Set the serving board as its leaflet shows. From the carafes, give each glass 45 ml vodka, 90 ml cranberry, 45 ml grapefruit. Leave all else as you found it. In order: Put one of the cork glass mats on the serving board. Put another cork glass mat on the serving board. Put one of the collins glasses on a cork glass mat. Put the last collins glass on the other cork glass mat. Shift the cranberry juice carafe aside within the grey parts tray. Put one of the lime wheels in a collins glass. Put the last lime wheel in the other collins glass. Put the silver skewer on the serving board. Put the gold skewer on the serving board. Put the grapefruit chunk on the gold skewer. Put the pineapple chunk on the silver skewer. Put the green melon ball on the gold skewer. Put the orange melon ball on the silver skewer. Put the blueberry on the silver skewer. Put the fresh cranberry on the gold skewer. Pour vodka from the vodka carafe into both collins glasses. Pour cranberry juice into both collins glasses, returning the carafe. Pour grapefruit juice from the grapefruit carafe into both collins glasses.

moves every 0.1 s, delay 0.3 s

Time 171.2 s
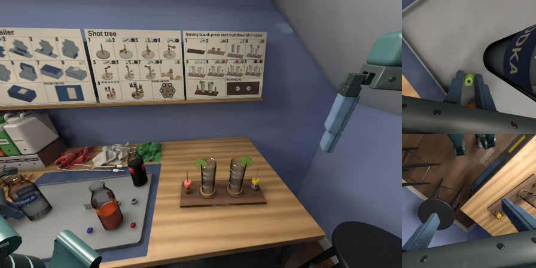C529 R557530286500600500410500544110e610510246 L343626332516597520579500439020e374558259 E526529

L500488500
L500491500
L500494500
hold
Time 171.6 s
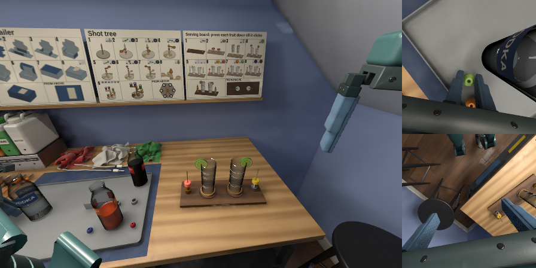C529 R557530286500600500410500544110e610510246 L343621332516597520579500439020e374557259 E526529

hold
hold
L499485500500501500500
L499469500500502500500
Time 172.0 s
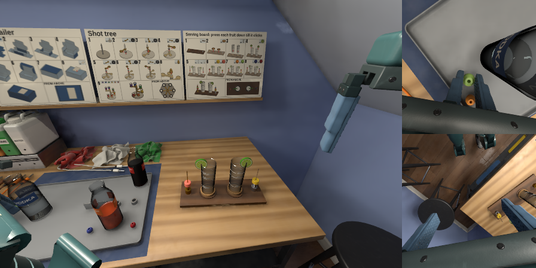C529 R557530286500600500410500544110e610510246 L343618332516597520579500439020e374556258 E526529

L499455499500503500500
L500449499499504500500e500490501
L501445500499504501500e499489505
L503445500499504501500e499486506
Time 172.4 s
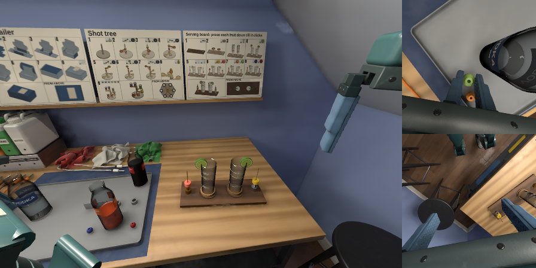C529 R557530286500600500410500544110e610510246 L342612332516597520578500438020e374554258 E526529

L507445500499505501500
L513446502500507501500
L527454506500511501500e500480505
L540466508499514501500e501477499
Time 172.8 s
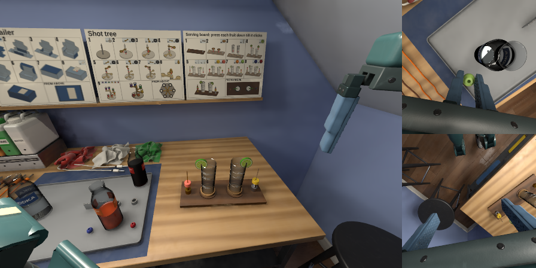C529 R557530286500600500410500544110e610510246 L342590332516597518575500434020e373549259 E526529

L551483509498515501500e501484497
L555495509499515501500
L556500509499516500500
L556501509499516500500
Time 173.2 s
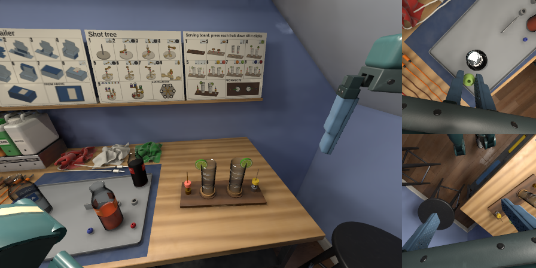C529 R556531286500600500410500544110e611510246 L353572334517597515565501424020e374541260 E526529

L556500509499516500500
L557499510499516501500
L557499510499516500500
L556499510499516500500
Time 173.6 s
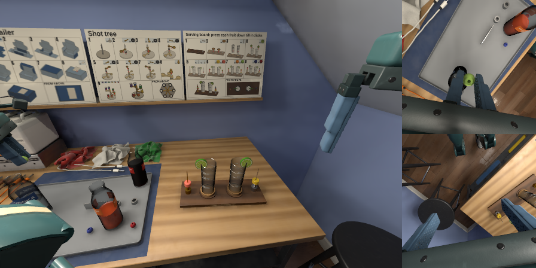C529 R557530286500600500410500544110e610510246 L375570337518598510546500411020e374540261 E526529

L557500510500516500500
L558500510500516499500
L558500508499515499500
L557500507499515499500
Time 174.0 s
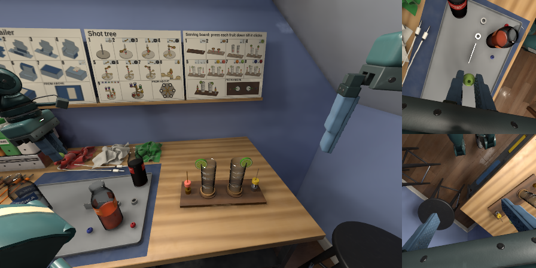C529 R557530286500600500410500544110e610510246 L399570341518598504525500403020e374540269 E526529

L558500508500516499500
L558500509500516499500
L557502510499516499500
L555505509499516499500e525507543
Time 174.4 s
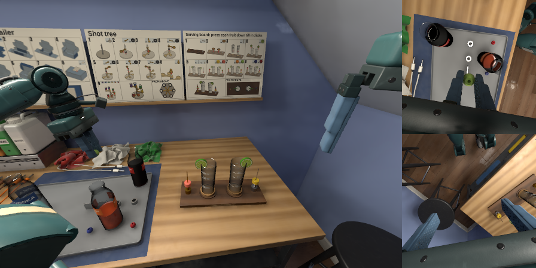C529 R557530286500600500410500544110e610510246 L423570345519598499502499400020e378542284 E526529

Re500498500 L553510509499516498500e526504537
L553516508500516498500
L552523509500515498500
L551527509500515498500
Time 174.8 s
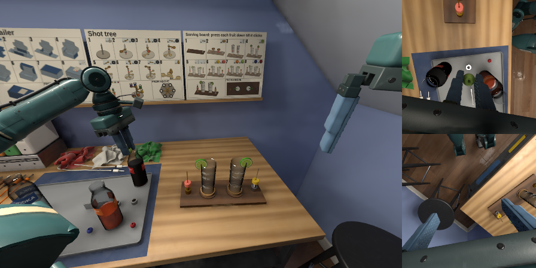C529 R556530286500600500410500544110e610510246 L447571348519598494479498402020e387546302 E526529

L550528509500515497500
L548526508500515497500
L540522506500513498500
L532518504500510498500
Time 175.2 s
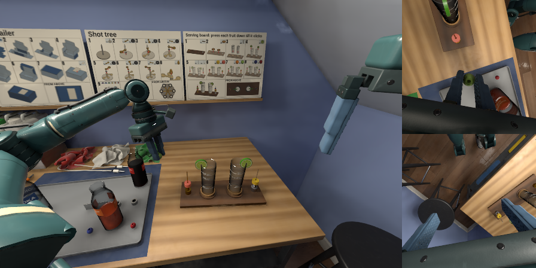C529 R557531286500600500410500544110e611510246 L469580352519597488458498409020e400549316 E526529

L520516502500506498500
L510514502500503499500
L503510501
L501507500500501500500
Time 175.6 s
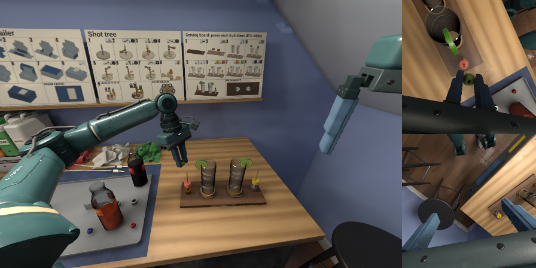C529 R557531286500600500410500544110e610510246 L486589355520597484441499419020e413554325 E526529

hold
hold
hold
L499500500
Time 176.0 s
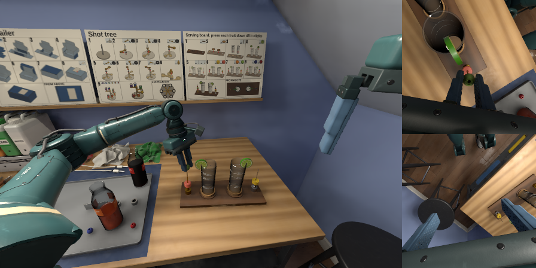C529 R557531286500600500410500544110e611510246 L489594355520597483439499421020e415556326 E526529

L499501500
L500506499e499498500
L500511499
L500515499
L500519500
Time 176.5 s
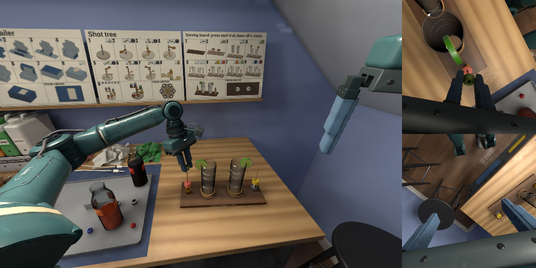C529 R557531286500600500410500544110e611510246 L488594355520597483439499421020e414556326 E526529

L499521500
L499522500
L499521500
L500520500
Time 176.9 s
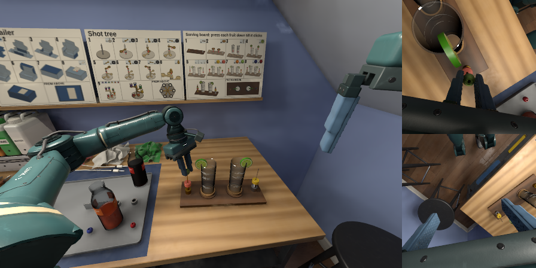C529 R557530286500600500410500544110e610510246 L488600355520597483439499421020e414557325 E526529

L500514500
L500509500
L500505500
hold
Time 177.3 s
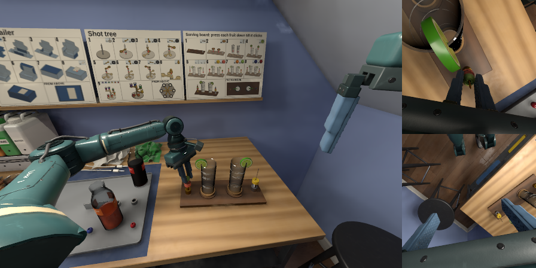C529 R557530286500600500410500544110e610510246 L488608355520597483439499421020e413560324 E526529

hold
L500500499
L500496499
hold
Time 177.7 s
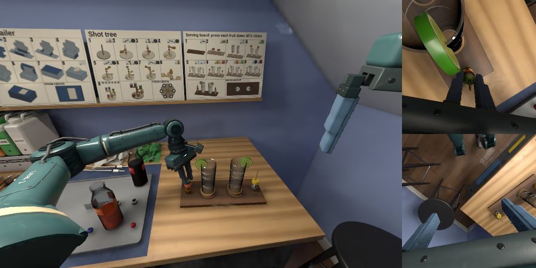C529 R557530286500600500410500544110e610510246 L488610355520596484439500421020e413560325 E526529

L500496500
hold
hold
hold
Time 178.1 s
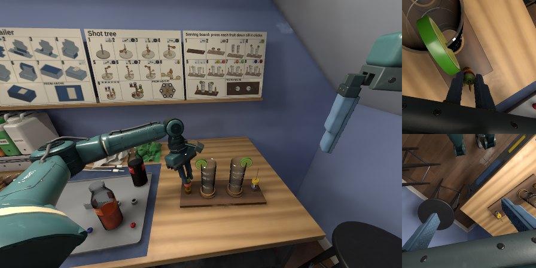C529 R557530286500600500410500544110e610510246 L488609355520597483438499421020e413560324 E526529

L500503500
L500506500
L500506500
L500502501500500500514
hold
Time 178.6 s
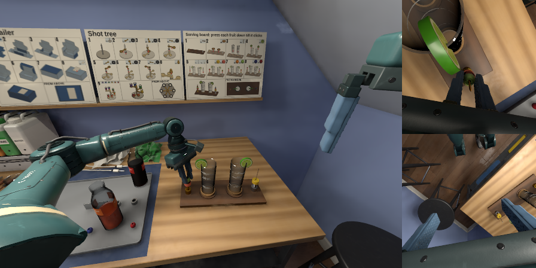C529 R557530286500600500410500544110e610510246 L488609355520597483439499421020e413560324 E526529

L500501500
hold
hold
hold
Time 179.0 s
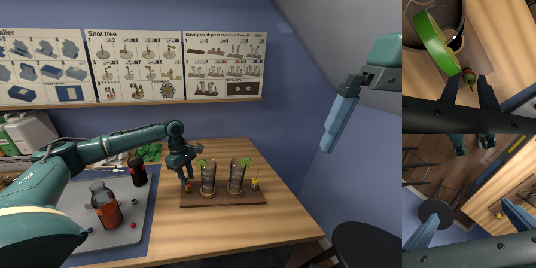C529 R557530286500600500410500544110e610510246 L488610355520597483439499421034e413560324 E526529

L500486500501501500500
L500471499501502500500
L501455499501504500500
L500447499501505500500e504482505
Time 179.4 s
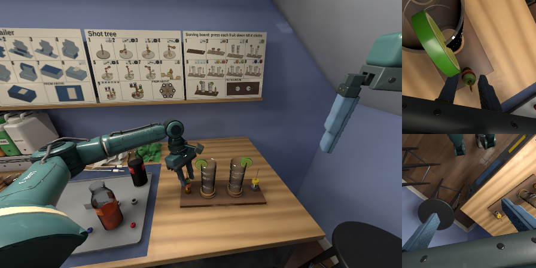C529 R557530286500600500410500544110e610510246 L488610355520597483439499421034e413561324 E526529

L494444498502507499500e500477503
L485448497503510499500
L471462493503514499500
L460477491504517500500
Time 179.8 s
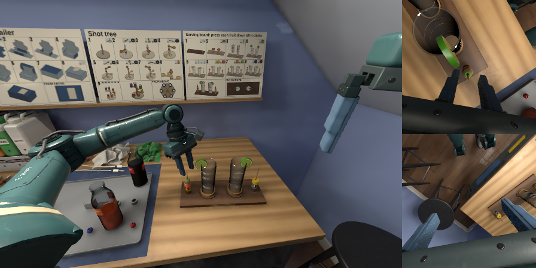C529 R557530286500600500410500544110e610510246 L488594354519597484435501424034e414555326 E526529

L452491489504519500500
L449498488504520499500
L448501488504519499500
L448500488504519500500
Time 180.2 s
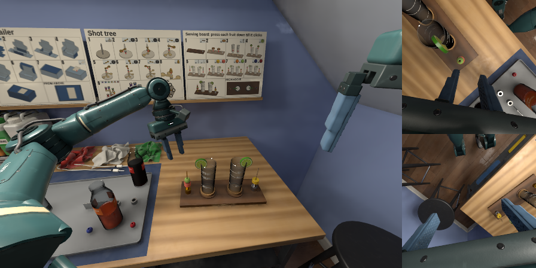C529 R557530286500600500410500544110e610509246 L478577352518597486422505438034e407548322 E526529

L449500489504519500500
L450500489504519500500
L450500489504519500500
L450500488504520500500
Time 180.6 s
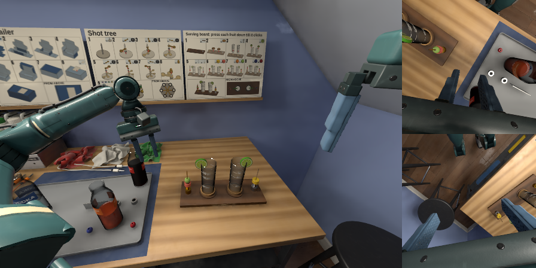C529 R557530286500600500410500544110e610509246 L456576347515598487408510462034e393547309 E526529

L449499488503520500500
L449500488503520500500
L450500488503519500500
L450500487503519500500
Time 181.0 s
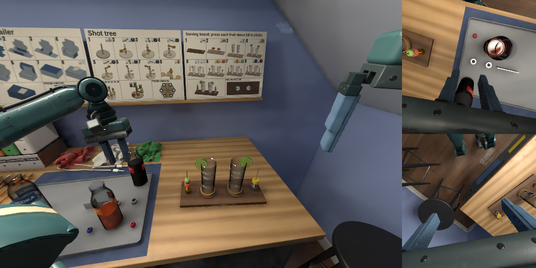C529 R557530286500600500410500544110e610509246 L435576343513599490401512490034e382544293 E526529

L450500487503520500500
L450501487504520501500
L450501487504520501500e497485468
L449500487503520501500e499482469
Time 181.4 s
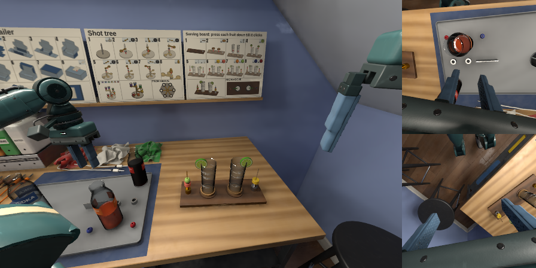C529 R557530286500600500410500544110e610509246 L414576337511599491402512518034e376540277 E526529

L447500488503520501500
L447501488503519501500
L448501489503519501500
L450501489502520501500
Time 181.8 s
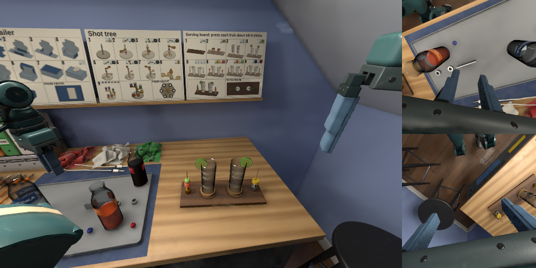C529 R556530286500600500410500544110e610510246 L393577332508599493411510545034e374535263 E526529

L451500489502520501500
L451500489502520501500
L451501488502520502500
L452503487502520502500
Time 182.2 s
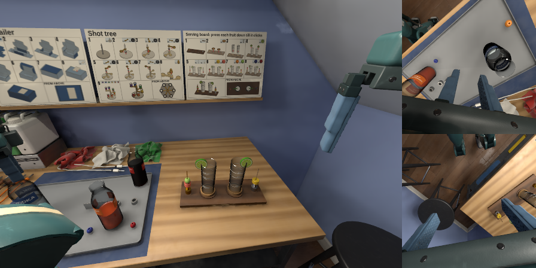C529 R557530286500600500410500544110e610509246 L372577327506600495427508568034e374534256 E526529

L455511489503520502500
L460522493503519502500
L473539496502517501500
L485551498501515501500
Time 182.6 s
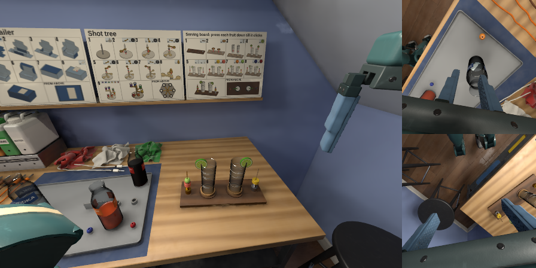C529 R557530286500600500410500544110e610509246 L351577322504600497449505586034e374534254 E526529

L494556500501512502500
L498554500501510502500
L500547501501508501500
L500540501501507501500
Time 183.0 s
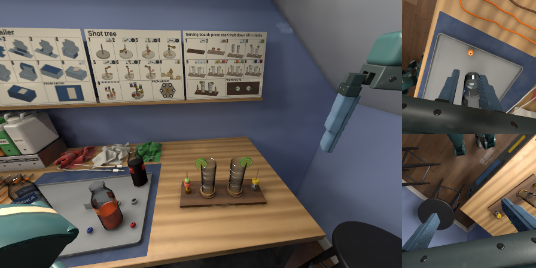C529 R557530286500600500410500544110e610509246 L339592320502600499472501596034e374538254 E526529

L500529501501505501500
L500519500500503500500
L500510499500502500500
L499506499
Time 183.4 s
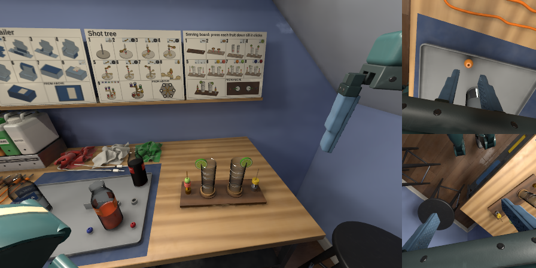C529 R557530286500600500410500544110e610509246 L339614320500600500485500599034e373544255 E526529

L499503499
L500501500
hold
hold
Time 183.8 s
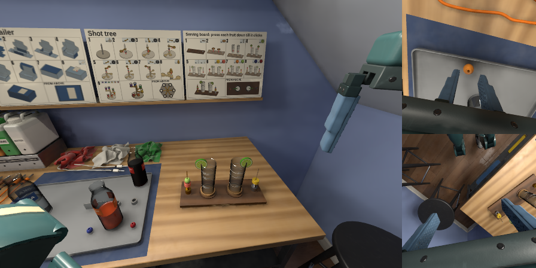C529 R557530286500600500410500544110e610509246 L338618320500600500487500599034e373545256 E526529

L500509499
L500517499
L500518499
L500513500
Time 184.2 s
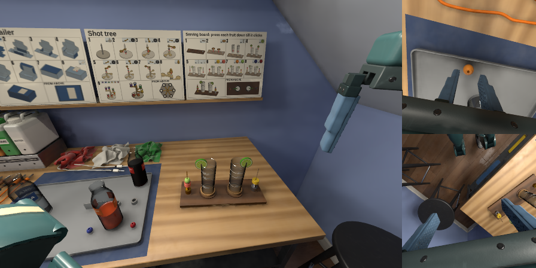C529 R557530286500600500410500544110e610509246 L338618320500600500487500599034e373545256 E526529

L500509500e501506500
L500506500
L500503499
hold
